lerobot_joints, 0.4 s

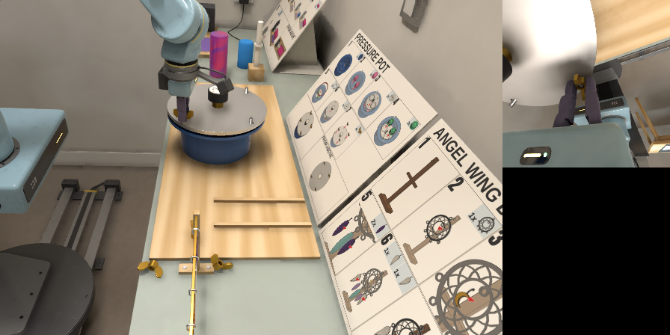R joints -14 25 -22 112 -1 53 160, 512 -24 137, 0 0 -100, -17 -99 0, 14. Torso joints 447. Base. Camera 565 -737 549, 11 79 -60, 99 -8 8
{"j1.pos": -14.1, "j2.pos": 25.2, "j3.pos": -22.2, "j4.pos": 111.8, "j5.pos": -0.9, "j6.pos": 53.0, "j7.pos": 160.4, "grip.pos": 20, "t1.pos": 447.2, "forward.pos": 0.0, "left.pos": 0.0, "turn_left.pos": 0.0}

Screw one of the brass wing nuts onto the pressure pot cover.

{"j1.pos": -14.3, "j2.pos": 25.2, "j3.pos": -22.3, "j4.pos": 111.8, "j5.pos": -0.9, "j6.pos": 53.0, "j7.pos": 160.8, "grip.pos": 42, "t1.pos": 447.2, "forward.pos": 0.0, "left.pos": 0.2, "turn_left.pos": 0.0}
